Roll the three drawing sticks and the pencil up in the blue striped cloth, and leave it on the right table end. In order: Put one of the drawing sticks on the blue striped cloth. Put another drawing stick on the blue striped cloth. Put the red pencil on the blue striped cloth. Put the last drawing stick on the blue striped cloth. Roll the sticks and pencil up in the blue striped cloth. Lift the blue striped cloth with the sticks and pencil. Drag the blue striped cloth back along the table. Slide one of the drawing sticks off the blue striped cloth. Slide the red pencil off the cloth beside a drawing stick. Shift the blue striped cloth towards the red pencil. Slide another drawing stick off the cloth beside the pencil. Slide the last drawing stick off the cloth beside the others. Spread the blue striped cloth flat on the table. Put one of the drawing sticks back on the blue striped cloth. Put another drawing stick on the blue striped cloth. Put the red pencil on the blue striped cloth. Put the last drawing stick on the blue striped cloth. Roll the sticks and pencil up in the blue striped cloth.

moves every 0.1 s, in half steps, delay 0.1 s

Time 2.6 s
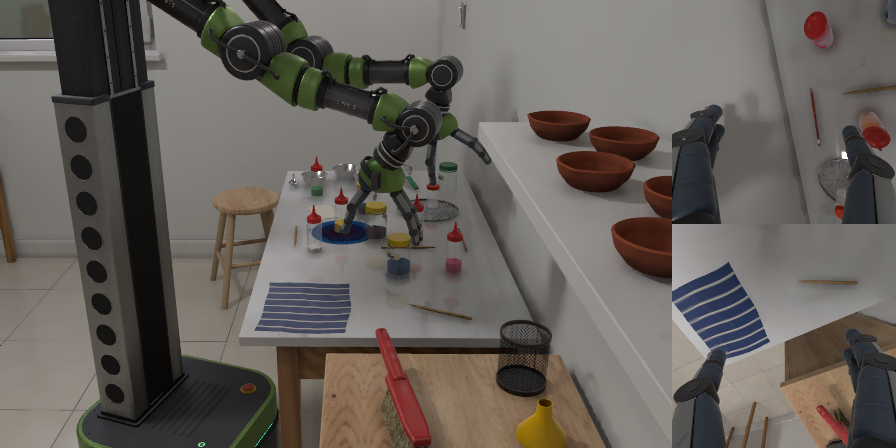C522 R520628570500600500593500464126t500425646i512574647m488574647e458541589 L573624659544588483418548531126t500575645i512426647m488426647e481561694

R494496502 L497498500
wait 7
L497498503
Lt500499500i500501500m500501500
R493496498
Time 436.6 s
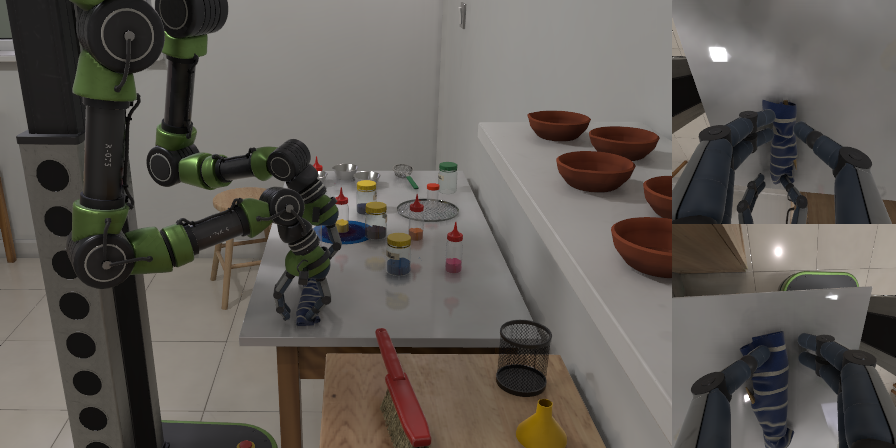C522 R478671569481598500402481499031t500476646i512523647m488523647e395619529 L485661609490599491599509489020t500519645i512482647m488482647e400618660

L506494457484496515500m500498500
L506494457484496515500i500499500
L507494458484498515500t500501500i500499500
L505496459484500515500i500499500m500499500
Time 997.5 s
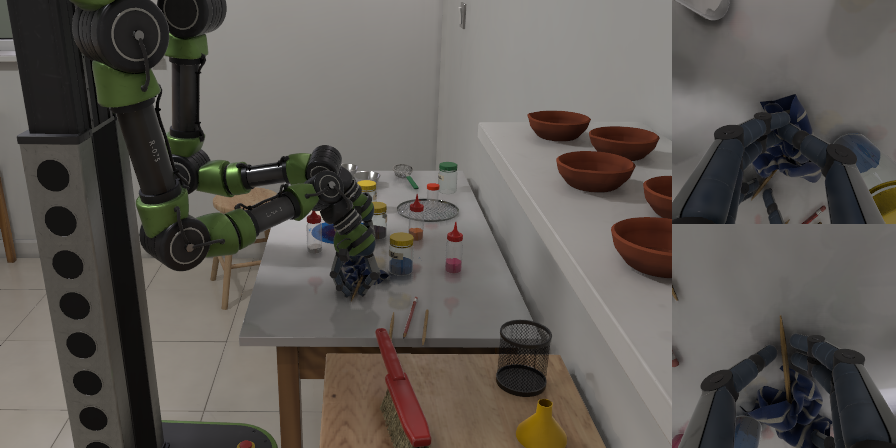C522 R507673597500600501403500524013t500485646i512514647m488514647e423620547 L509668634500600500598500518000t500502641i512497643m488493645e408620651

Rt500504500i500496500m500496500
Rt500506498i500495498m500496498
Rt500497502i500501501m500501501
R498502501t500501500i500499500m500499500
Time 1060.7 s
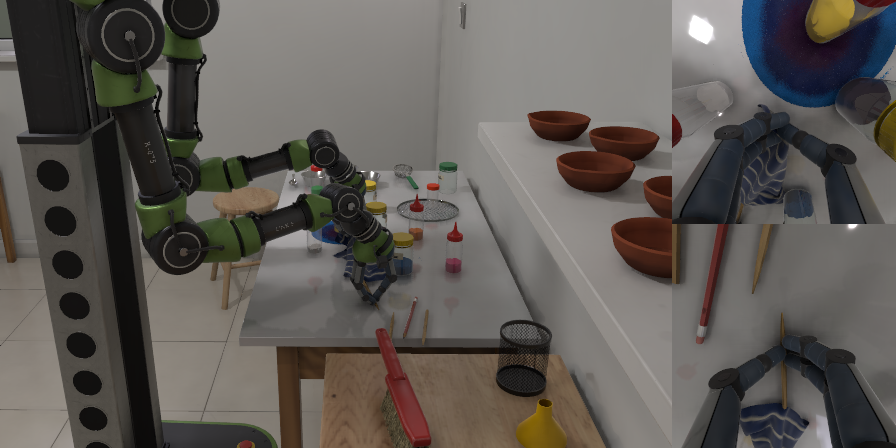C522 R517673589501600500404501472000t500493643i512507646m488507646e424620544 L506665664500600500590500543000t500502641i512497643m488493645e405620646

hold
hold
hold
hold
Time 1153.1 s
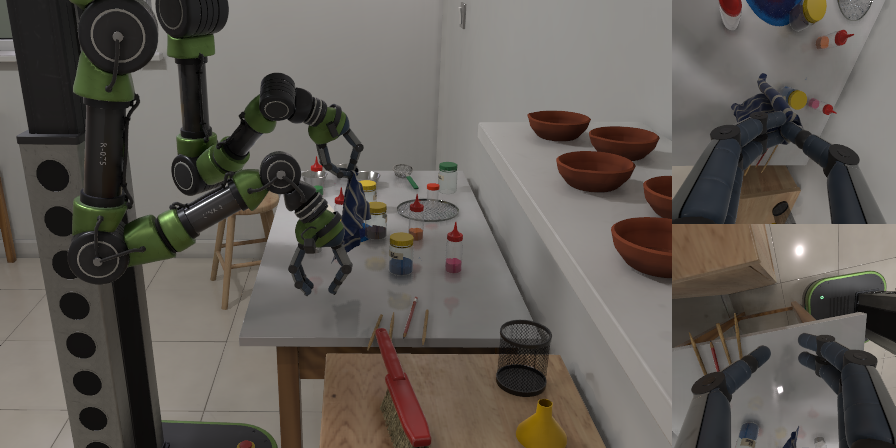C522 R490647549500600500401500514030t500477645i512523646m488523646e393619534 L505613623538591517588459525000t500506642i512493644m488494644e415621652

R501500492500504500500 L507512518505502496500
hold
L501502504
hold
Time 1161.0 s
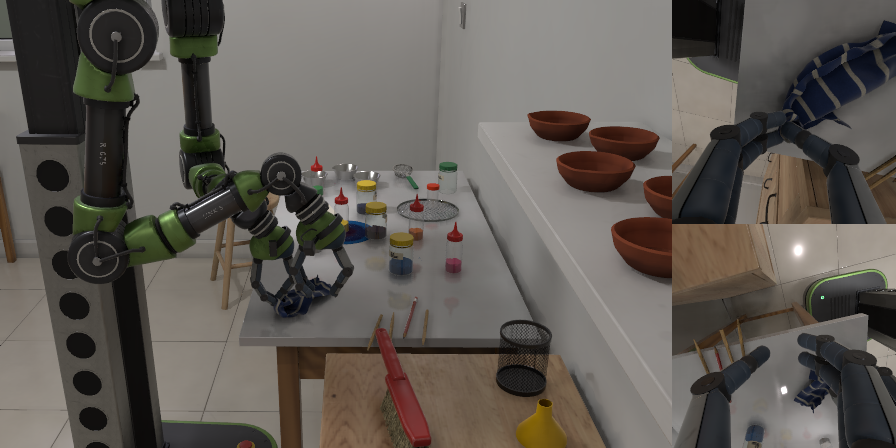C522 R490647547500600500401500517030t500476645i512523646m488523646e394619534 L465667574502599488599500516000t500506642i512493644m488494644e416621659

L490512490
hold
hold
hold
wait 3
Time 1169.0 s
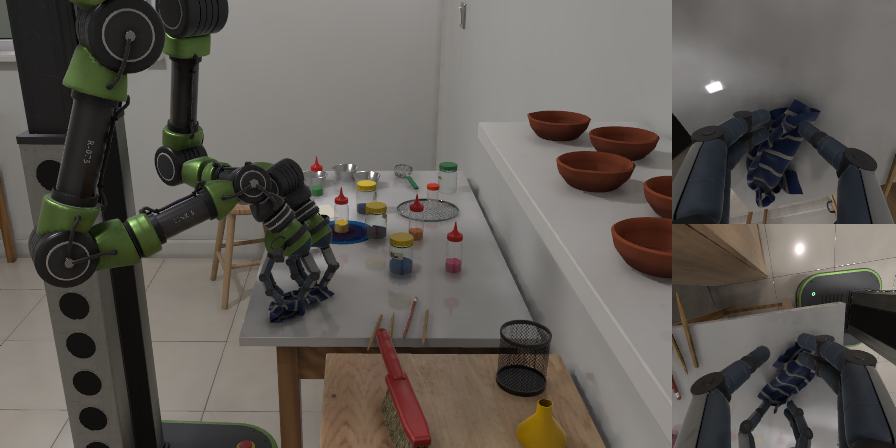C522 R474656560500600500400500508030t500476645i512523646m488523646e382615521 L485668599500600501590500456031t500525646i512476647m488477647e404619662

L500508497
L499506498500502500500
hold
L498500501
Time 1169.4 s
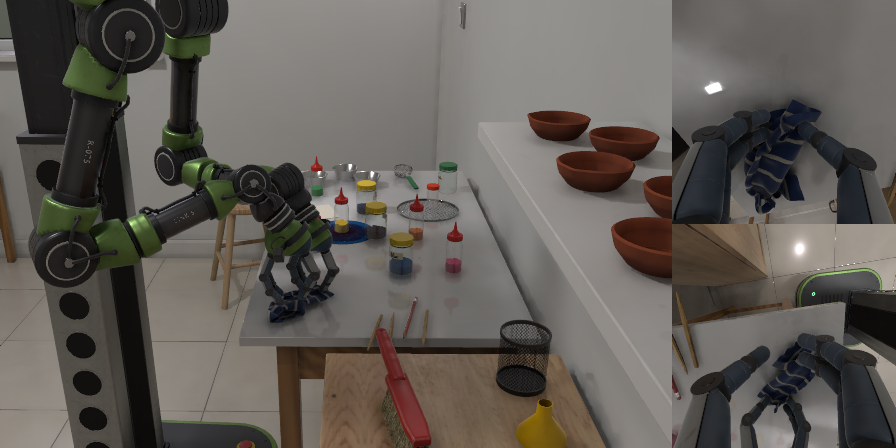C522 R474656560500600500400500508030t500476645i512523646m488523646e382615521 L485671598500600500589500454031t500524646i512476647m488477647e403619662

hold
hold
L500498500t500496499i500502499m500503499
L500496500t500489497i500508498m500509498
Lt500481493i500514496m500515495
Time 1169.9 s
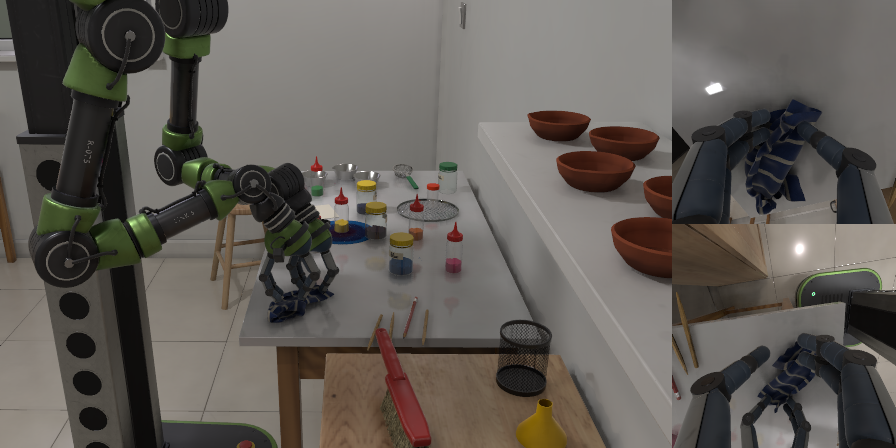C522 R474656560500600500400500508030t500476645i512523646m488523646e382615521 L485671599500600500589500454028t500523645i512477646m488478647e403619662

L499496498t500478490i500518494m500518493
Lt500483492i500515495m500515494
Lt500490496i500510497m500510497
L498498501i500508498m500508498
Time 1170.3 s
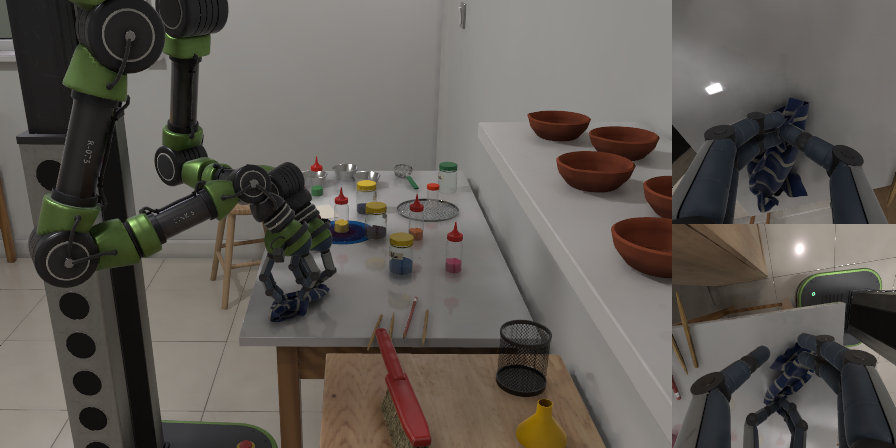C522 R474656560500600500400500508030t500476645i512523646m488523646e382615521 L485670598500600500589500454000t500504638i512492642m488493642e404619662

Lt500492497m500509497
Lt500491497i500509497m500510497
Lt500490496
Li500510496m500511496
Lt500489495i500511496
Lm500512495
Li500511495
Lt500488494i500512495
hold
Lm500512495
L498496501500498500500t500487494
L498492501m500513494
L497482503500496500500i500512494
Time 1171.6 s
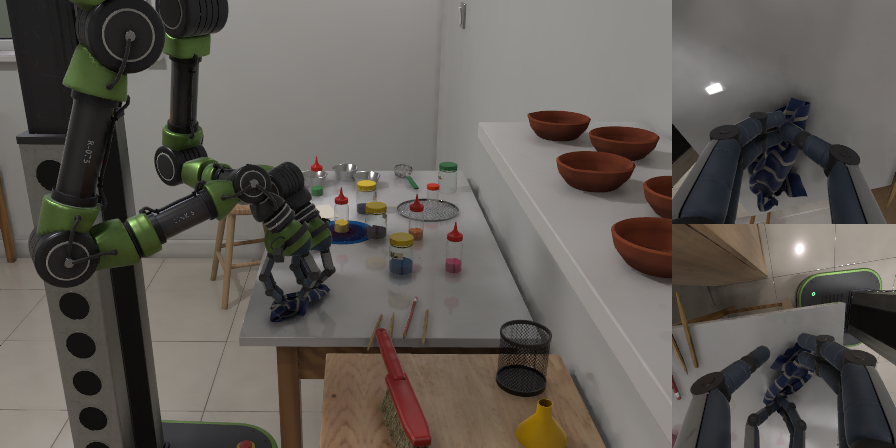C522 R474656560500600500400500508030t500476645i512523646m488523646e382615521 L485670598500600500589500454000t500504641i512493645m488493645e403619662

L495472504500494500500t500487493i500513494
L494460508500492500500
L489452512498488501500
L487448516496486501500
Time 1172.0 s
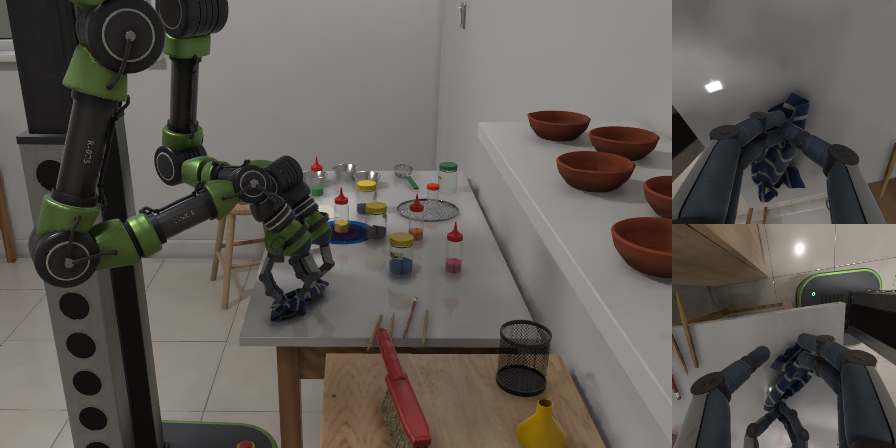C522 R474656560500600500400500508030t500476645i512523646m488523646e382615521 L484666599500600500590500457000t500504641i512493645m488493645e403619663

L486448521496482501500
L485452525493480501500
L482454528493478501500
L480458529491476502500
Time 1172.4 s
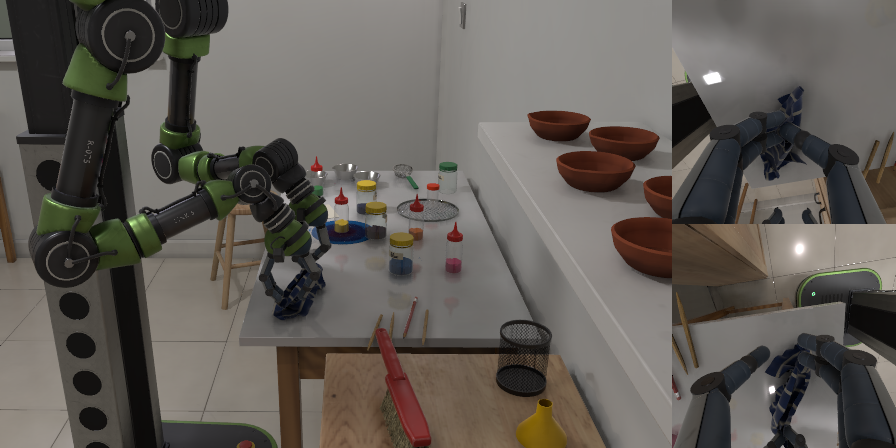C522 R474656560500600500400500508030t500476645i512523646m488523646e382615521 L482657602500600497594499466000t500504641i512493645m488493645e401618664

L481456531491476502500
L480458532491478502500
L480458532491478502500
L481464531494480502500
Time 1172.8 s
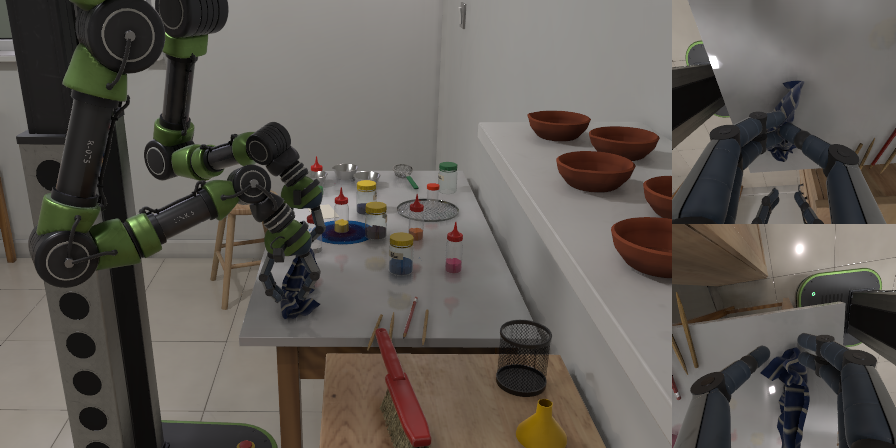C522 R474656560500600500400500508030t500476645i512523646m488523646e382615521 L479649608500600491598498480000t500504641i512493645m488493645e396616667

L485466525494482502500
L488474520496486501500
L492480512496490501500
L496488508
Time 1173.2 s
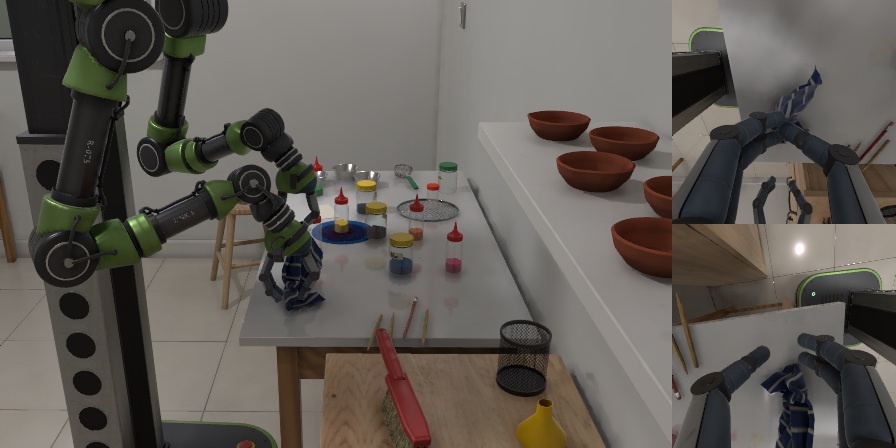C522 R474656560500600500400500508030t500476645i512523646m488523646e382615521 L476643612500599487600499491000t500504641i512493645m488493645e391614668

L498494504
L498498501500498500500
hold
hold
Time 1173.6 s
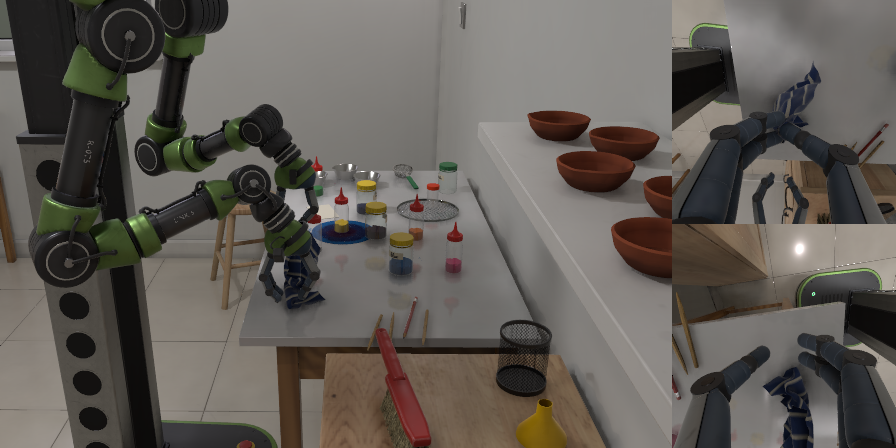C522 R474656560500600500400500508030t500476645i512523646m488523646e382615521 L475642613500599486600499494000t500504641i512493645m488493645e391614669

L498500501
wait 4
R500498500 L502496499
R503498500503500500500 L506492498
R507496499 L513484494500498500500
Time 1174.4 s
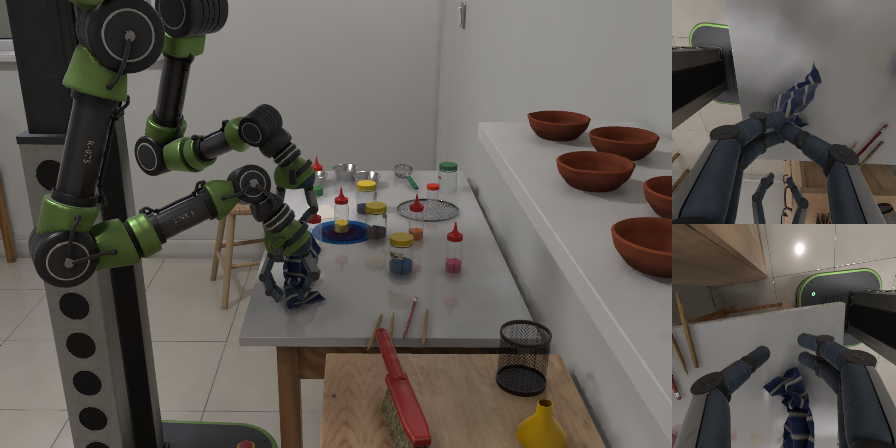C522 R474656560500600500400500508030t500476645i512523646m488523646e382615521 L475642613500599486600499494000t500504641i512493645m488493645e391614669

R510494500506502501500m500501500 L521478494500496500500
R514494499506502501500 L526470491500494500500
R517492499507504499500 L532466492501492502500
R521492501508504501500 L534460491501492502500
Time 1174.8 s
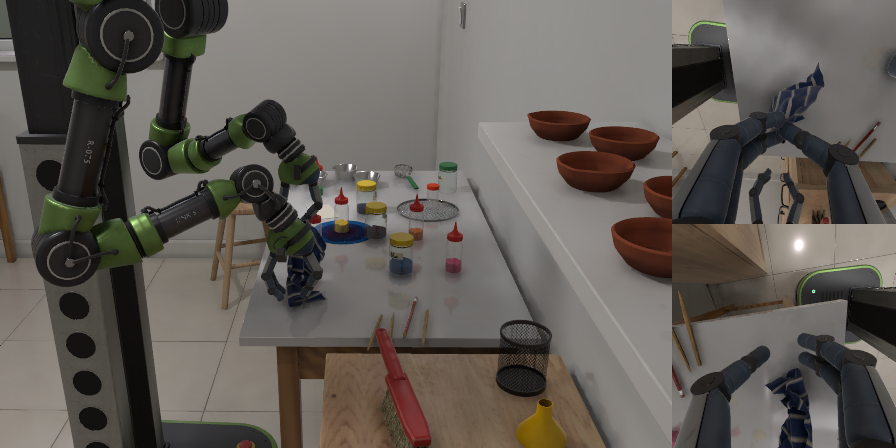C522 R476655560500600502400500509030t500476645i512523646m488523647e383615523 L478638612501599486600499496000t500504641i512493645m488493645e395616665

R523490499510504500500t500499500i500501500 L536458491501490502500
R524490501510504500500 L535454489500490500500
R523490502510504500500m500501500 L535452489500490500500
R523492502508504501500 L530450489501492502500
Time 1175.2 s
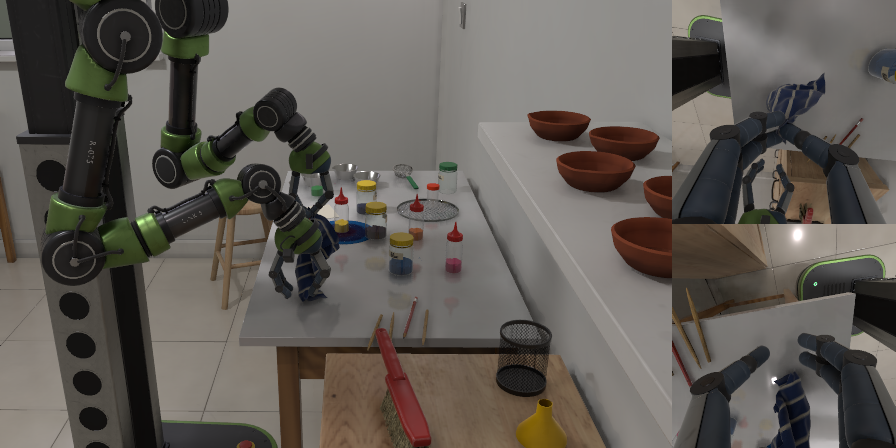C522 R480654561500600508401499511032t500475645i512524646m488524647e384616527 L485631611501599487600500502000t500504641i512493645m488493645e404619658

R521492501508504501500 L527448488501492502500
R523492499508502501500 L522446489503492503500
R523490499510502500500t500499500i500501500 L520444489503492500500
R521490501508504501500 L517446489504492502500
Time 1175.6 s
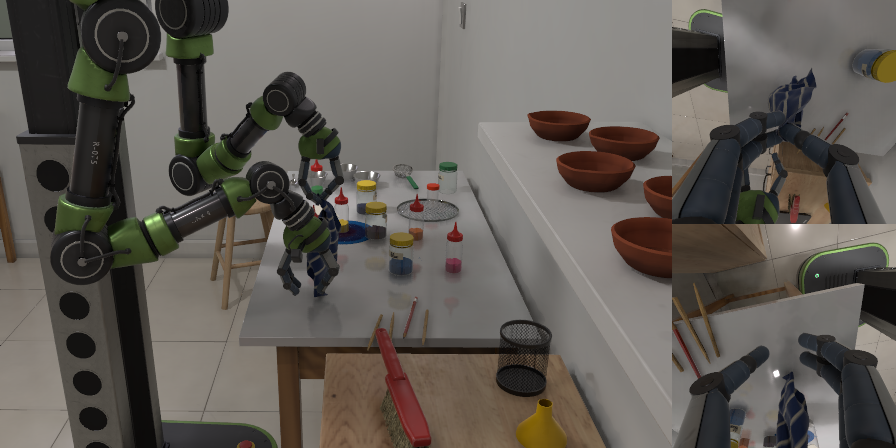C522 R484652561500599513401498513032t500475645i512524646m488524647e387618530 L490622609500599487600500507000t500504641i512493645m488494645e416621651

R518490500508504501500 L515450490503492500500
R515492503507504499500 L514456491501492502500
R511494501506502501500 L511464494501494502500
R508494501504502499500 L509472495501496502500
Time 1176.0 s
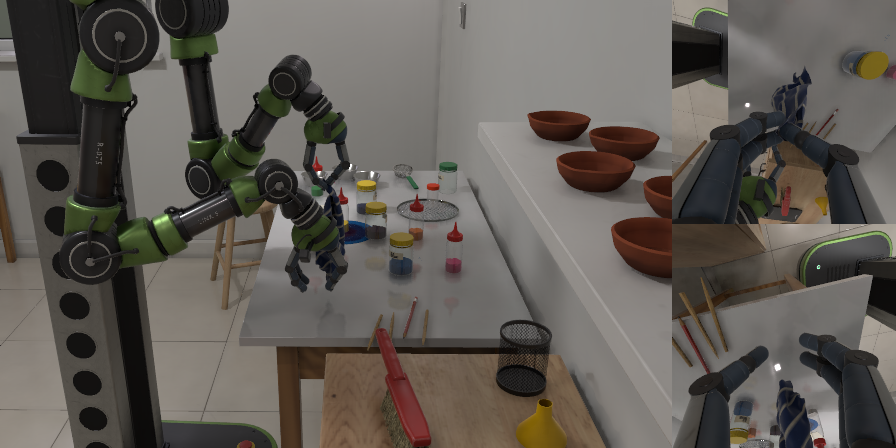C522 R488651561500598519401497515034t500474645i512525646m488524647e390619532 L493613607501599489599501512000t500504641i512493645m488494645e427621644

R506496501 L505480496503496500500
R503496500
hold
L498498501
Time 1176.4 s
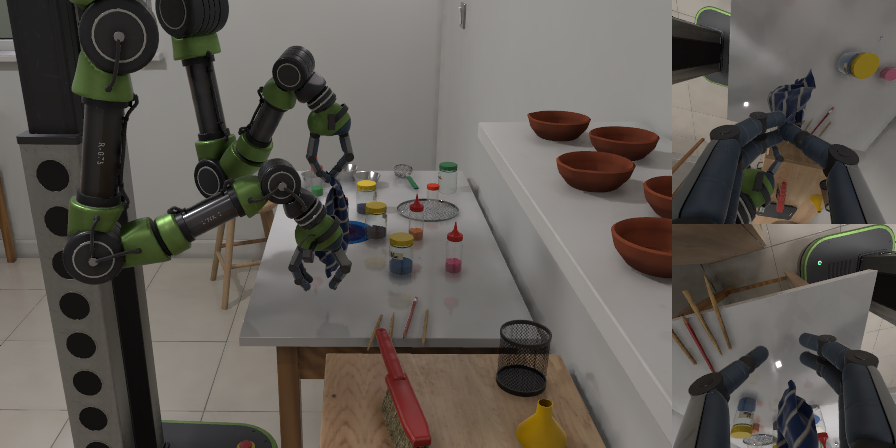C522 R489650561500598521401497516034t500474645i512525646m488524647e392619533 L495610606500599490599501515000t500504641i512493645m488494645e432620640

hold
R498500501501500502500
hold
hold
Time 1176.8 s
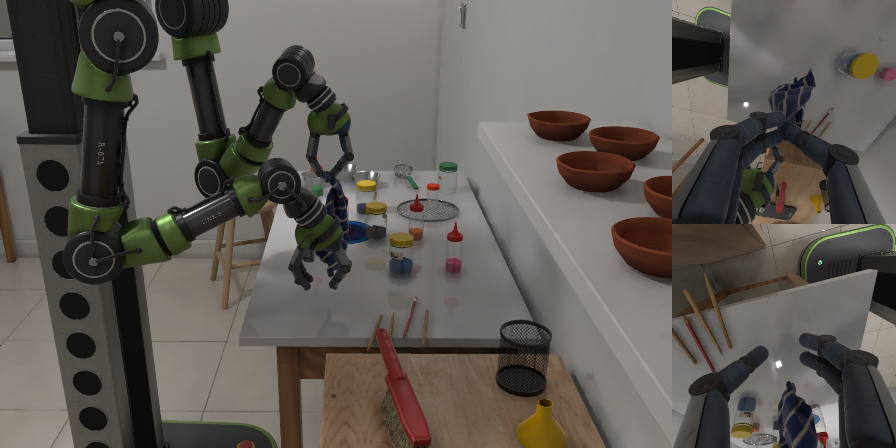C522 R489650561500598521401497516034t500474645i512525646m488524647e392619533 L495610606500600490599501515000t500504641i512493645m488494645e432620640

hold
hold
hold
hold
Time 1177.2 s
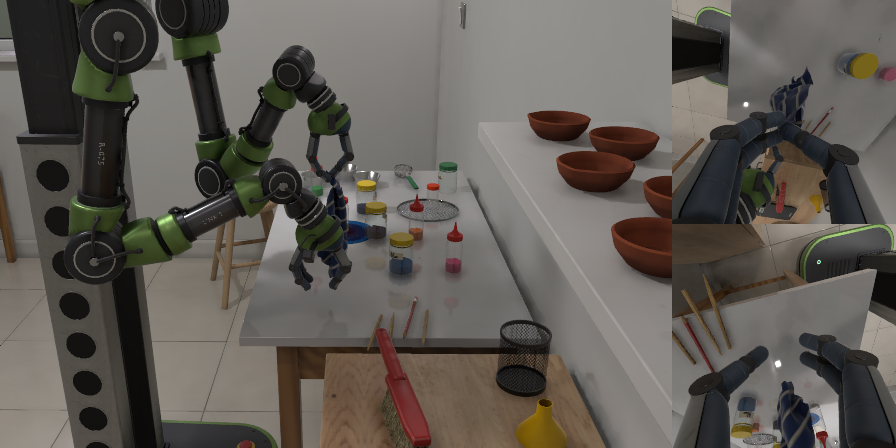C522 R489650561499598521401496516034t500474645i512525646m488524647e392619533 L495610606500600490599501515000t500504641i512493645m488494645e432620640

hold
hold
hold
hold
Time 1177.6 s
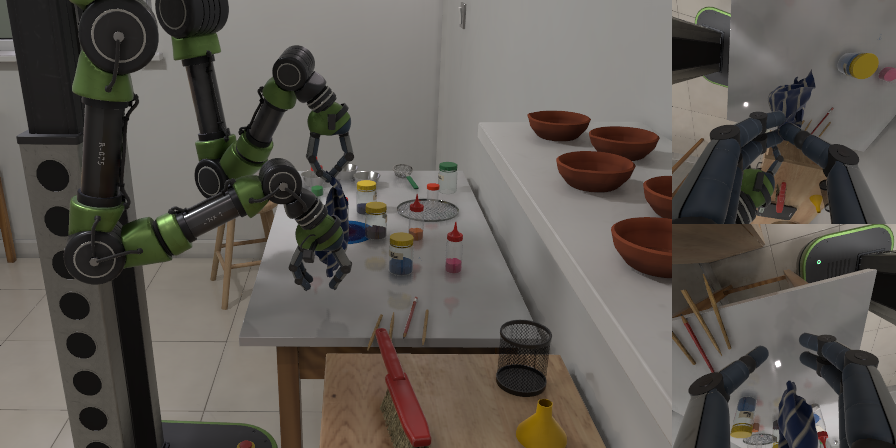C522 R489650561499598521401496516034t500474645i512525646m488524647e392619533 L495610606500600490599501515000t500504641i512493645m488494645e432620640

hold
hold
hold
hold
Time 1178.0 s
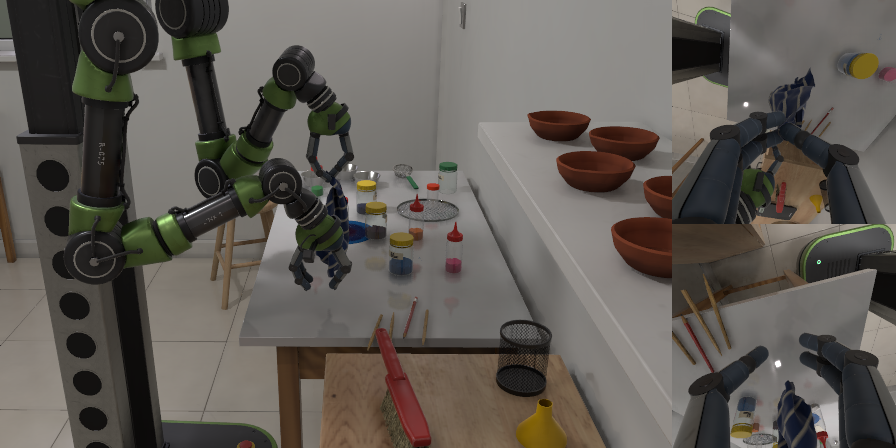C522 R489650561499598521401496516034t500474645i512525646m488524647e392619533 L495610606500600490599501515000t500504641i512493645m488494645e432620640

hold
hold
hold
hold
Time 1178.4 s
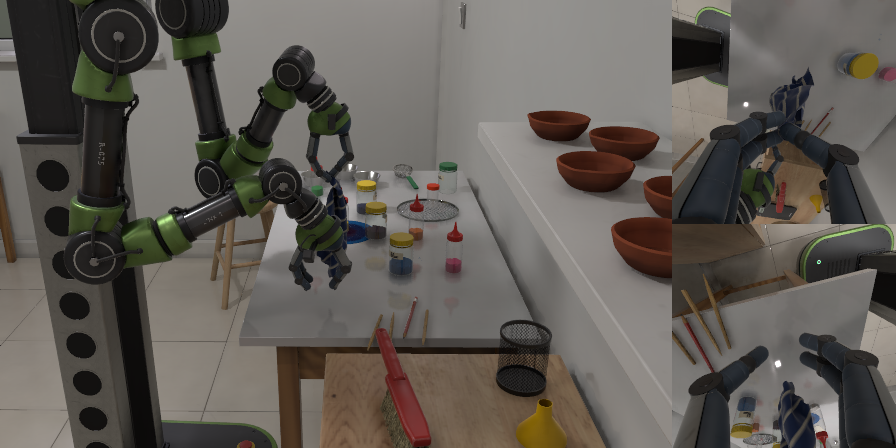C522 R489650561499598521401496516034t500474645i512525646m488524647e392619533 L495610606500600490599501515000t500504641i512493645m488494645e432620640

hold
hold
hold
hold
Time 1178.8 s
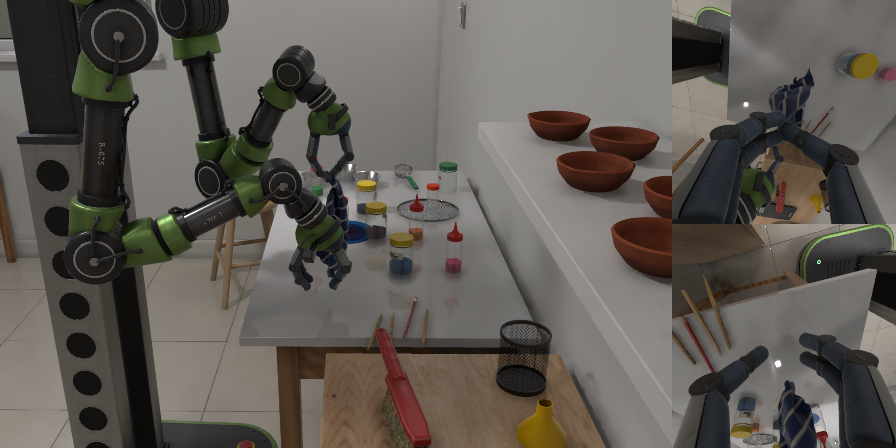C522 R489650561499598521401496516034t500474645i512525646m488524647e392619533 L495610606500600490599501515000t500504641i512493645m488494645e432620640

hold
hold
hold
hold
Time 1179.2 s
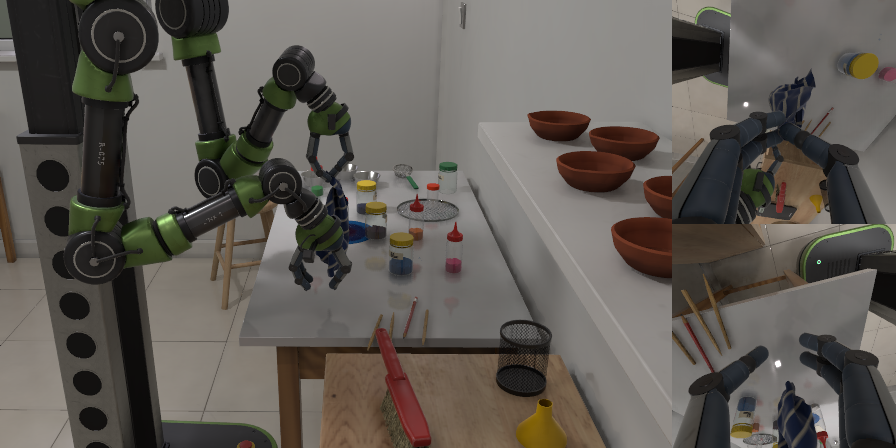C522 R489650561499598521401496516034t500474645i512525646m488524647e392619533 L495610606500600490599501515000t500504641i512493645m488494645e432620640

hold
hold
hold
hold
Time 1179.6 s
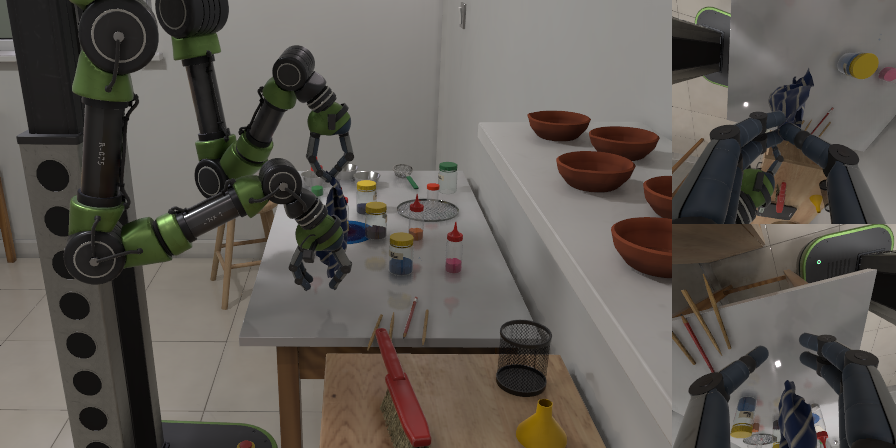C522 R489650561499598521401496516034t500474645i512525646m488524647e392619533 L495610606500600490599501515000t500504641i512493645m488494645e432620640

hold
hold
hold
hold
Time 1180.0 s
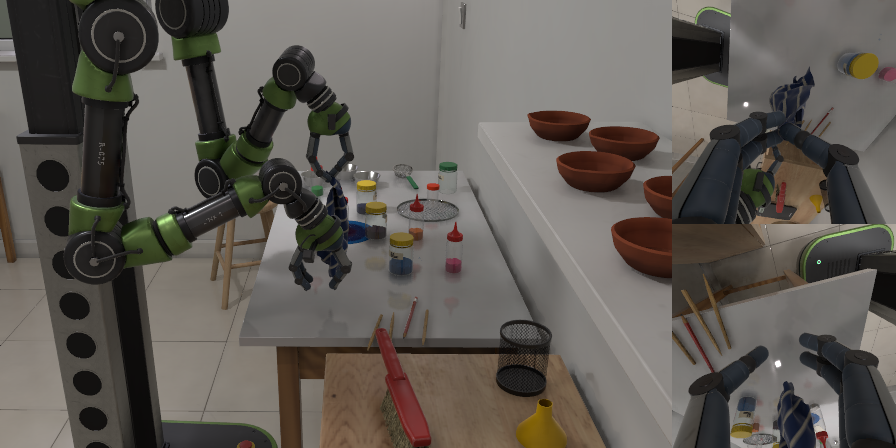C522 R489650561499598521401496516034t500474645i512525646m488524647e392619533 L495610606500600490599501515000t500504641i512493645m488494645e432620640

hold
hold
hold
hold
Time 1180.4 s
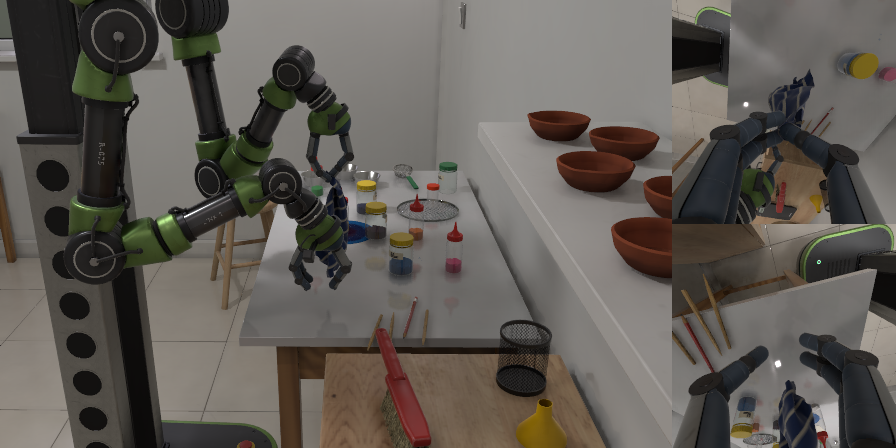C522 R489650561499598521401496516034t500474645i512525646m488524647e392619533 L495610606500600490599501515000t500504641i512493645m488494645e432620640

hold
hold
hold
hold
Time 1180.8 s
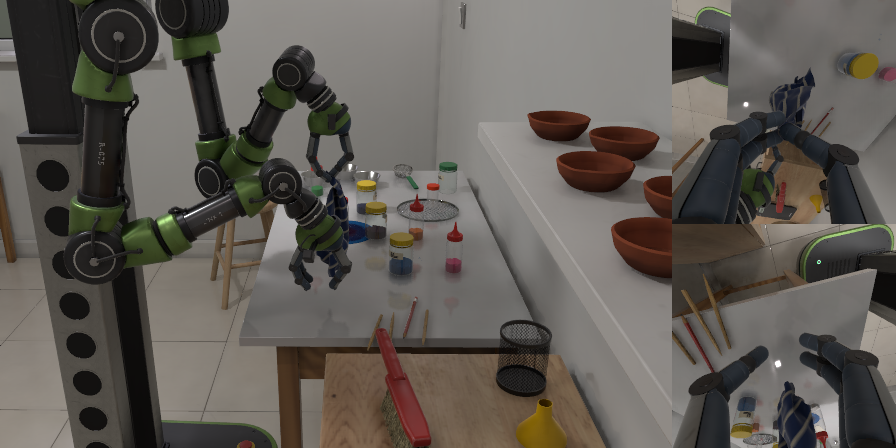C522 R489650561499598521401496516034t500474645i512525646m488524647e392619533 L495610606500600490599501515000t500504641i512493645m488494645e432620640

hold
hold
hold
hold
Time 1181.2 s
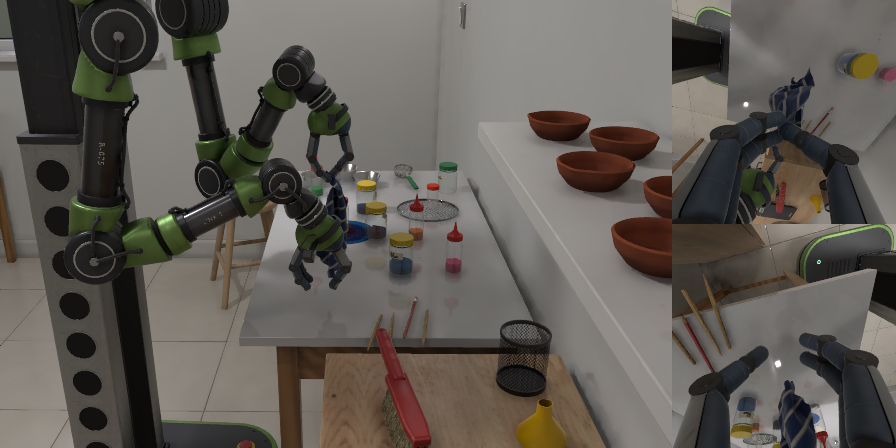C522 R489650561499598521401496516034t500474645i512525646m488524647e392619533 L495610606500600490599501515000t500504641i512493645m488494645e432620640

hold
hold
hold
hold
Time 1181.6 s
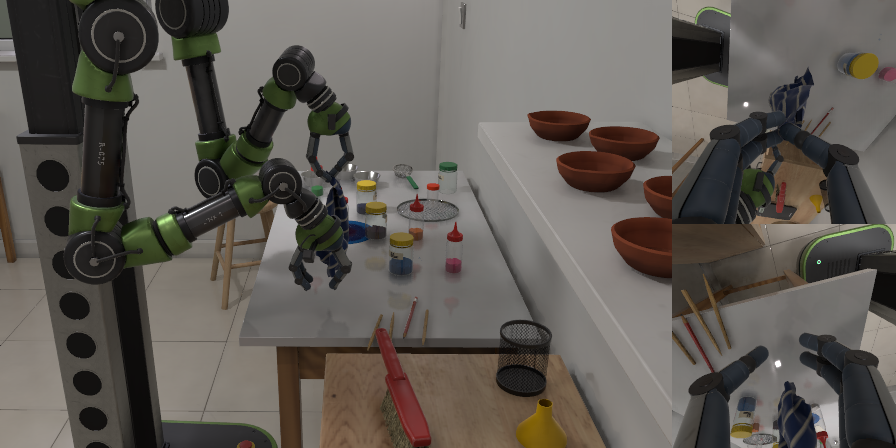C522 R489650561499598521401496516034t500474645i512525646m488524647e392619533 L495610606500600490599501515000t500504641i512493645m488494645e432620640

hold
hold
hold
hold
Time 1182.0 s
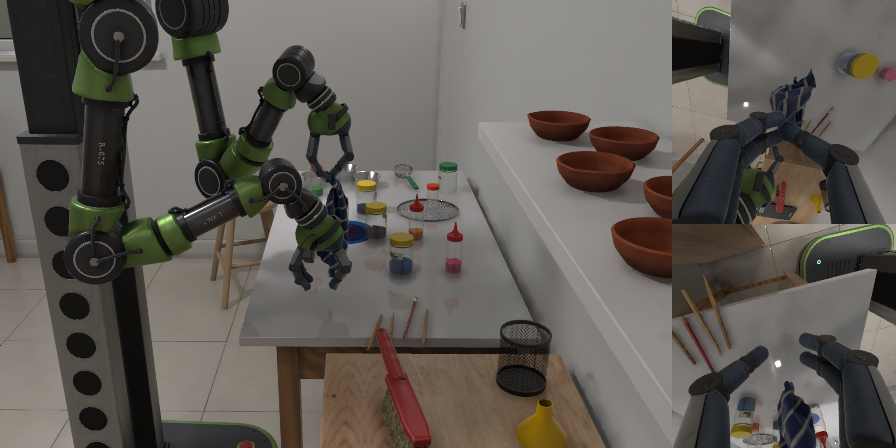C522 R489650561499598521401496516034t500474645i512525646m488524647e392619533 L495610606500600490599501515000t500504641i512493645m488494645e432620640

hold
hold
hold
hold
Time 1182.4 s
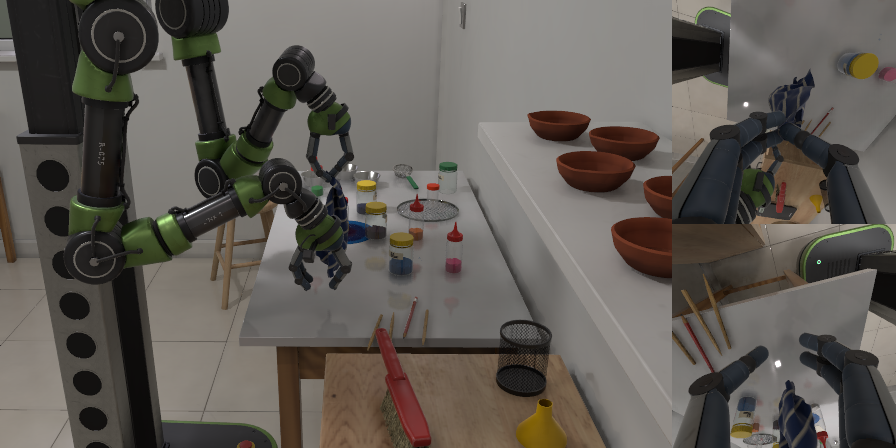C522 R489650561499598521401496516034t500474645i512525646m488524647e392619533 L495610606500600490599501515000t500504641i512493645m488494645e432620640

hold
hold
hold
hold
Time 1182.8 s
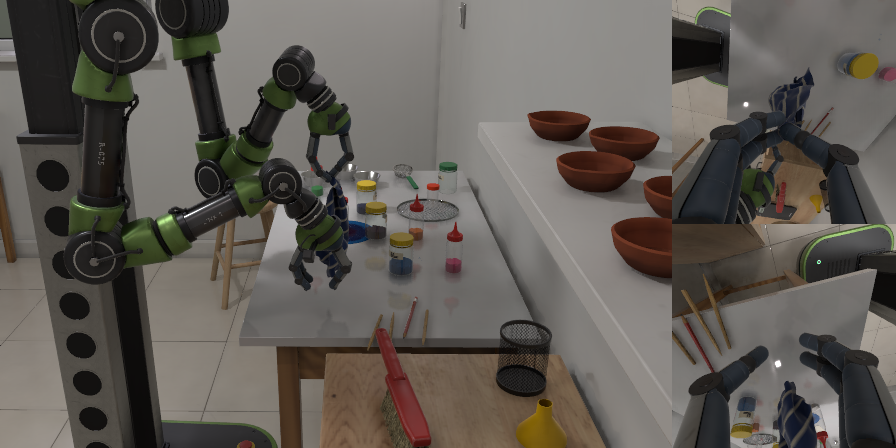C522 R489650561499598521401496516034t500474645i512525646m488524647e392619533 L495610606500600490599501515000t500504641i512493645m488494645e432620640

hold
hold
hold
hold
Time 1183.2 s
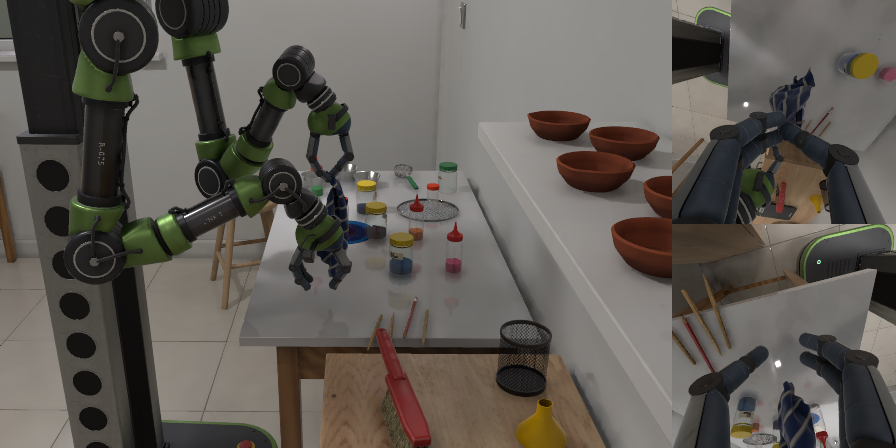C522 R489650561499598521401496516034t500474645i512525646m488524647e392619533 L495610606500600490599501515000t500504641i512493645m488494645e432620640

hold
hold
hold
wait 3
R500500503502500499500
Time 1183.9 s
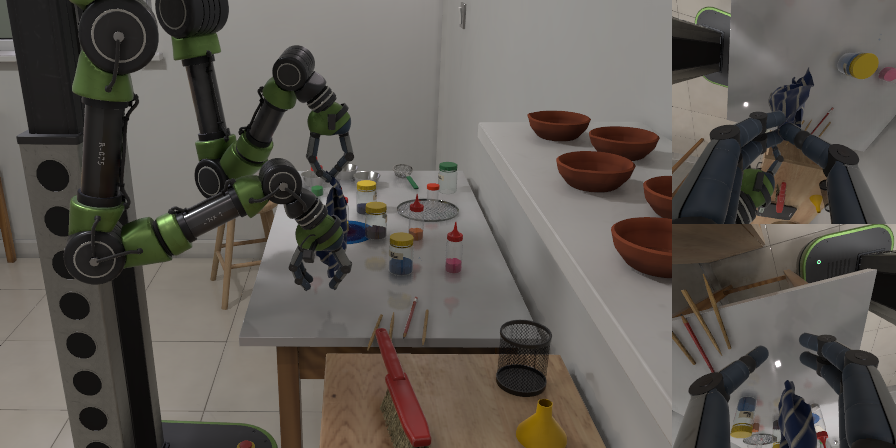C522 R489650561499598521401496516034t500474645i512525646m488524647e392619533 L495610606500600490599501515000t500504641i512493645m488494645e432620640

R501502507503498497500m500501500
R503506516507498499500
R503510523510498500500
R505514532514498499500
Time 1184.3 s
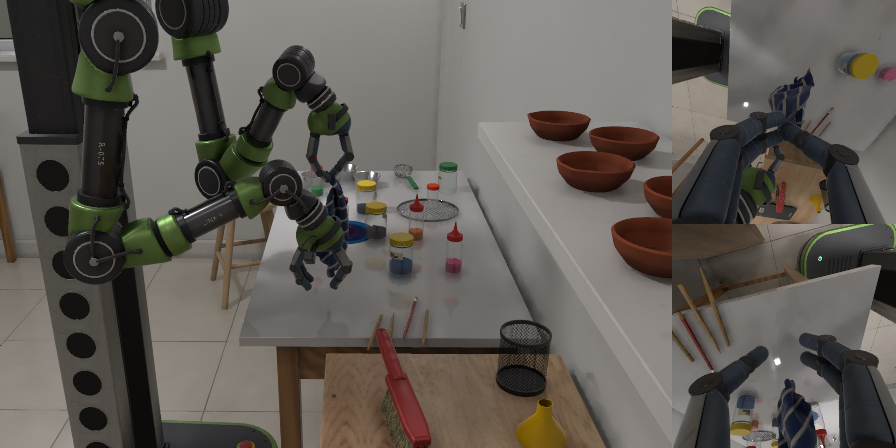C522 R490651563500597524401496515034t500474645i512525646m488525647e392619533 L495610606500600490599501515000t500504641i512493645m488494645e432620640

R508516538516496497500
R509518542519496498500
R508518545519496498500t500499500i500501500
R508520545520496496500
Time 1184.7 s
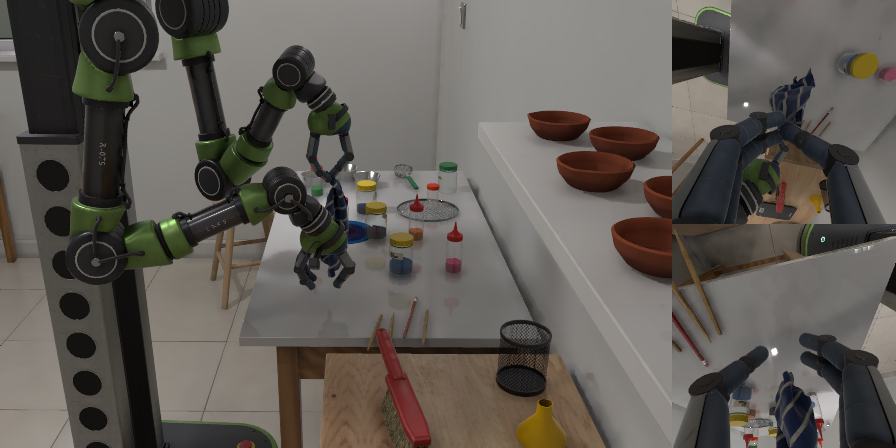C522 R492654570500594533401496512034t500474645i512525646m488525647e393619533 L495610606500600490599501515000t500504641i512493645m488494645e432620640

R509522542520494496500
R509520542520494496500
R510516541519496498500
R507516541519496498500
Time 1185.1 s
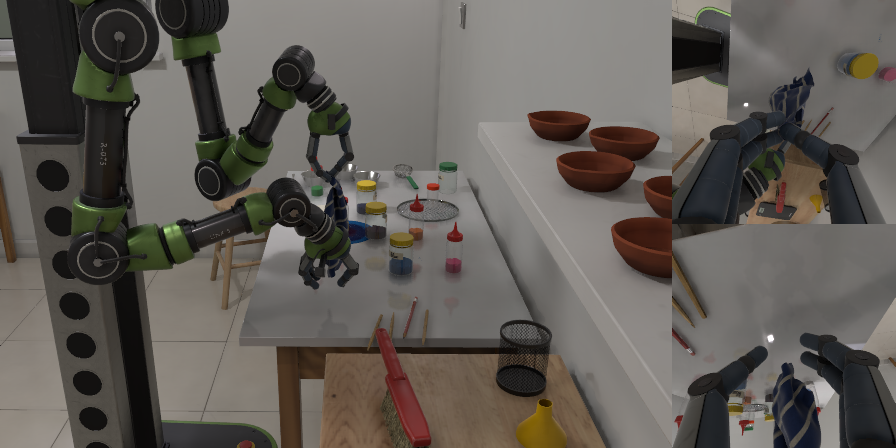C522 R493658578500590544400496509035t500473645i512526646m488525647e393619533 L495610606500600490599501515000t500504641i512493645m488494645e432620640

R507516541519496498500
R505516535519496498500
R504514530514496499500
R502510522512498498500
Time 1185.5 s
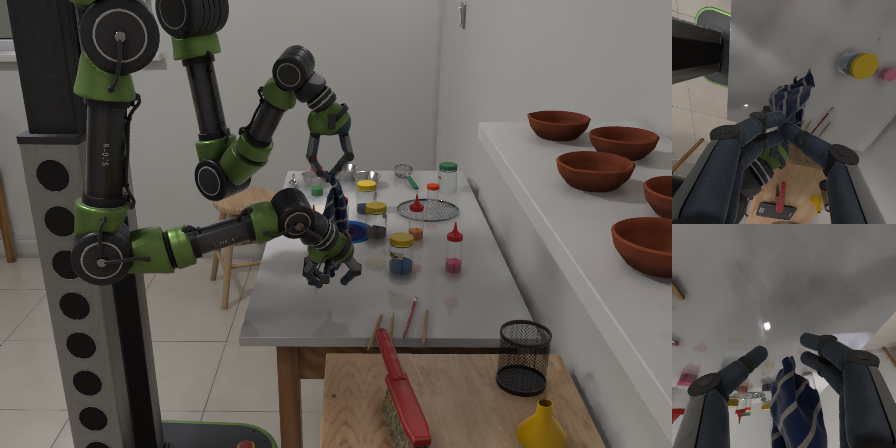C522 R495661585500584553400496506036t500473645i512526646m488525647e395620533 L495610606500600490599501515000t500504641i512493645m488494645e432620640

R503506516507498499500
R500504510
hold
hold
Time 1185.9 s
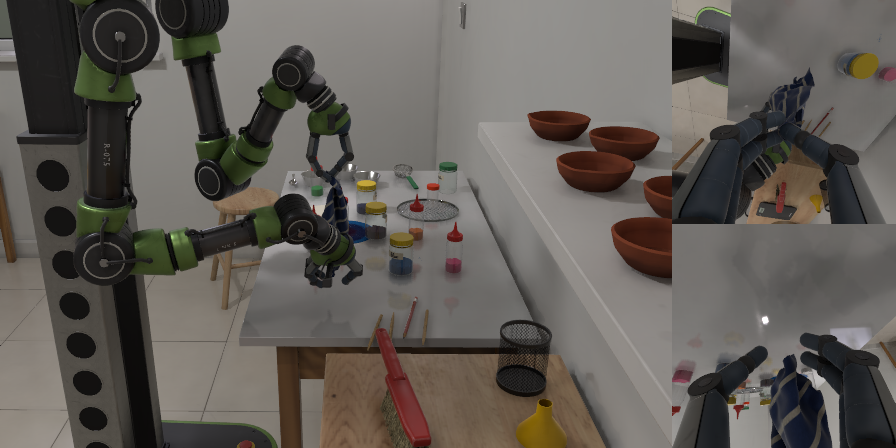C522 R496662587499582557400496505036t500473645i512526646m488525647e395620533 L495610606500600490599501515000t500504641i512493645m488494645e432620640

hold
R497498505
R496498511
R496498521502500499500
R494496528
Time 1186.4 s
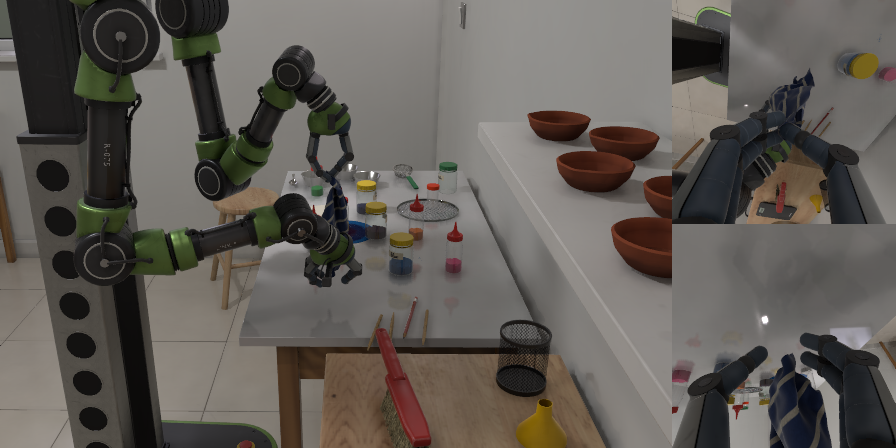C522 R495662589499582557400496505036t500473645i512526646m488525647e396620533 L495610606500600490599501515000t500504641i512493645m488494645e432620640

R494496533
R494496533
R496498529
R496500521
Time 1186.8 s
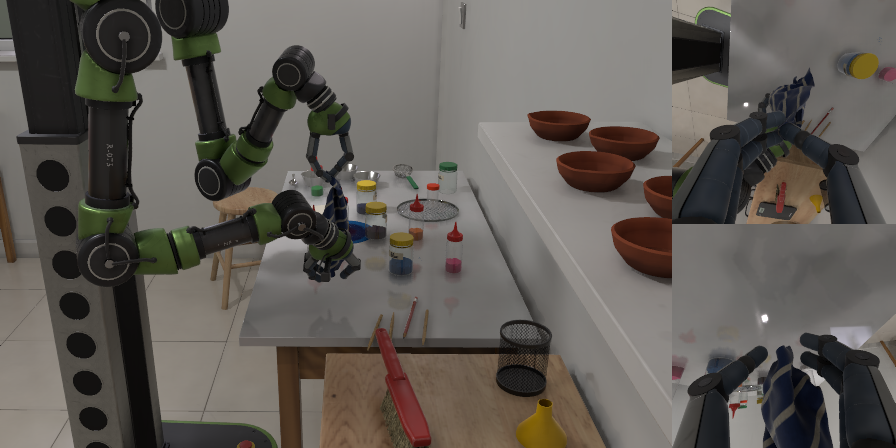C522 R495661594500582557400496505036t500473645i512526646m488525647e397620532 L495610606500600490599501515000t500504641i512493645m488494645e432620640

R497500513
hold
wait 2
Rt500504500i500496500m500496500
Rt500503499i500498499m500497499
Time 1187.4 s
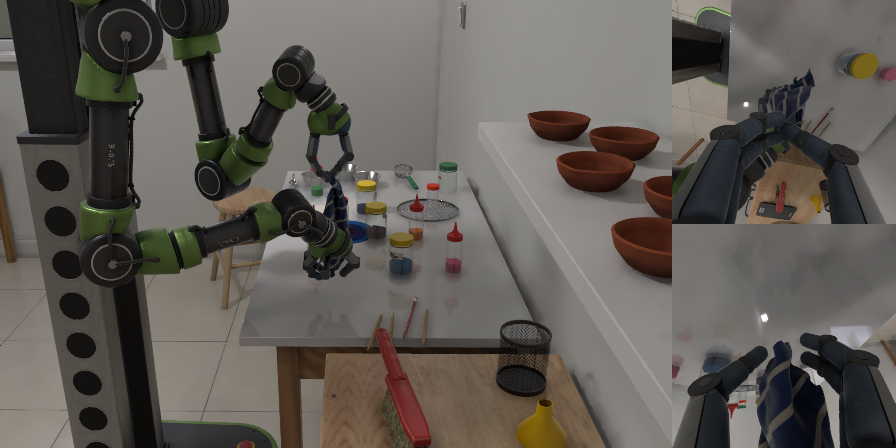C522 R494662596500582557400496505035t500473645i512526646m488525647e398620532 L495610606500600490599501515000t500504641i512493645m488494645e432620640

Rt500510497i500493498m500492498
Rt500502500i500499500m500499500
Rt500506498i500495499m500495499
Rt500497502i500501501m500502501
